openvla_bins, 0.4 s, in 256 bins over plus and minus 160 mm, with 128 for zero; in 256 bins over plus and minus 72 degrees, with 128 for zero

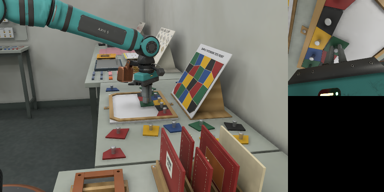R 12 15 1077, 1 95 31, -61 25 -75, 13. Camera 383, -1 -95 -31

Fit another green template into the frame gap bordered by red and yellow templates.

130 129 129 129 128 128 75
